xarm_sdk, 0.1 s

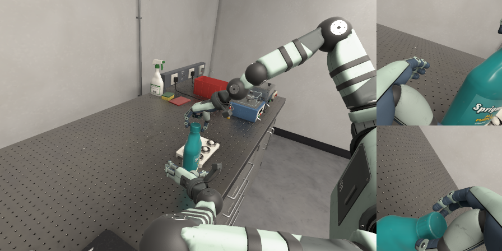R 569 -141 245, 12 2 -99, 97 22 12, 44, tips 13 11 104, 20 69 106, 5 67 105, -8 34 55. L 530 -53 135, 27 -90 -34, -96 -28 -1, 81, tips 13 31 89, 18 -110 90, 3 -111 91, -11 -111 88. Camera 263 469 620, 42 -77 -48, -85 -52 9
right.set_servo_cartesian([568.7, -141.2, 245.3, 173.1, 0.5, 102.6])
right.set_gripper_position(465)
right.move_thumb(12.9, 11.5, 104.4)
right.move_index(20.0, 69.4, 105.6)
right.move_middle(5.1, 67.0, 105.5)
right.move_ring(-8.2, 33.7, 55.5)
left.set_servo_cartesian([529.7, -53.3, 135.3, -178.3, -70.4, -75.3])
left.set_gripper_position(850)
left.move_thumb(12.6, 31.0, 89.0)
left.move_index(17.6, -110.1, 89.8)
left.move_middle(3.3, -110.7, 91.1)
left.move_ring(-10.6, -110.9, 87.6)

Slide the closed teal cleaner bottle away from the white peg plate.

right.set_servo_cartesian([568.9, -141.0, 244.7, 173.1, 0.4, 102.6])
right.set_gripper_position(385)
right.move_thumb(12.9, 15.5, 104.4)
right.move_index(20.1, 65.4, 105.6)
right.move_middle(5.1, 62.0, 105.5)
right.move_ring(-8.2, 33.4, 54.7)
left.set_servo_cartesian([521.7, -27.4, 139.7, -178.3, -70.5, -75.4])
left.move_thumb(13.1, 30.8, 89.1)
left.move_index(17.6, -110.3, 89.6)
left.move_middle(3.4, -110.8, 91.0)
left.move_ring(-10.5, -111.0, 87.5)
